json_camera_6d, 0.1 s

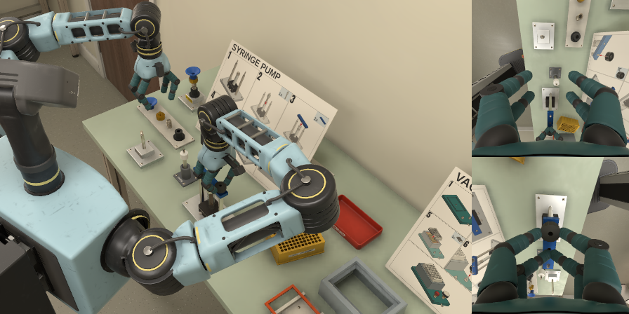R -49 57 1230, -5 66 75, -77 45 -45, 21, tips 19 -18 130, 19 19 131, -19 6 127, -19 -5 127. L -207 -156 1321, -1 71 70, 80 -41 43, 51, tips 19 34 131, 19 -34 131, -19 -34 131, -19 34 131. Base. Camera 1069, 0 -71 -70
{"right": {"position": [-0.049, 0.057, 1.230], "rotation": [0.638, 0.599, -0.484, -0.768, 0.451, -0.455], "gripper": 0.021, "thumb": [0.019, -0.018, 0.130], "index": [0.019, 0.019, 0.131], "middle": [-0.019, 0.006, 0.127], "ring": [-0.019, -0.005, 0.127]}, "left": {"position": [-0.207, -0.156, 1.321], "rotation": [-0.595, -0.569, 0.567, 0.804, -0.414, 0.428], "gripper": 0.051, "thumb": [0.019, 0.034, 0.131], "index": [0.019, -0.034, 0.131], "middle": [-0.019, -0.034, 0.131], "ring": [-0.019, 0.034, 0.131]}, "base": [0.000, 0.000, 0.000]}

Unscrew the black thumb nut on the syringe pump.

{"right": {"position": [-0.054, 0.063, 1.222], "rotation": [0.968, 0.228, -0.105, -0.237, 0.684, -0.690], "gripper": 0.006, "thumb": [0.019, -0.001, 0.124], "index": [0.019, -0.007, 0.119], "middle": [-0.019, -0.007, 0.120], "ring": [-0.019, 0.007, 0.120]}, "left": {"position": [-0.207, -0.156, 1.321], "rotation": [-0.595, -0.569, 0.567, 0.803, -0.414, 0.428], "gripper": 0.052, "thumb": [0.019, 0.034, 0.131], "index": [0.019, -0.034, 0.131], "middle": [-0.019, -0.034, 0.131], "ring": [-0.019, 0.034, 0.131]}, "base": [0.000, 0.000, 0.000]}
